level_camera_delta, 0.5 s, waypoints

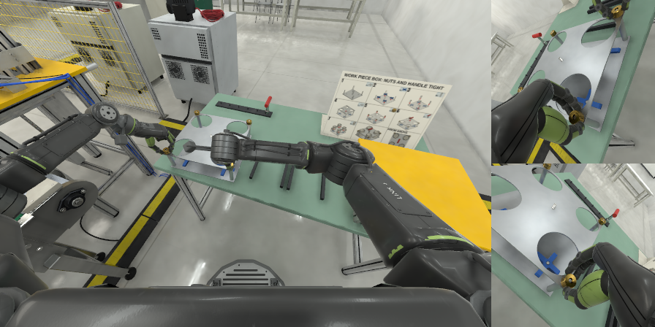R -57 484 378, -2 100 0, 10 1 99, 18, tips 14 29 124, 24 63 126, 6 62 125, -10 40 58, -22 40 53. L -321 484 451, -1 100 1, -84 0 -55, 17, tips 17 -31 124, 24 -63 125, 6 -64 126, -10 -40 60, -21 -40 54. Base. Head 0 52. Camera 592, 0 79 62, 100 0 0

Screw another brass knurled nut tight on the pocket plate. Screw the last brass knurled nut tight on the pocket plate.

R499498499500520499512t501495500i500507500m500507499r500500503l501499504 L500499501500519499509t499504500i500495500m501495500r500500503l501500502 B500500500
